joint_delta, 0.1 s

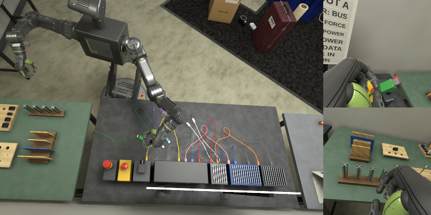R joints -47 74 67 129 91 -69 37, 361 -347 231, 4 38 -93, 100 -7 1, 4, tips 17 33 106, 18 61 108, 6 44 74, -10 40 66, -21 39 59. L joints 66 39 18 57 59 -98 19, 585 453 338, 21 -81 -55, -97 -25 1, 0, tips 17 -38 107, 20 -52 108, 6 -45 63, -10 -43 56, -22 -42 51. Torso joints 409. Base. Camera 779 559 1258, -40 -6 -92, -28 96 6

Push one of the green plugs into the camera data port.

R500500501500500499500500t500500500i500500500m500500500r500500500l500500500 L555518460364493517380500t502490495i502509494m500500500r500500500l500500500 B500500500
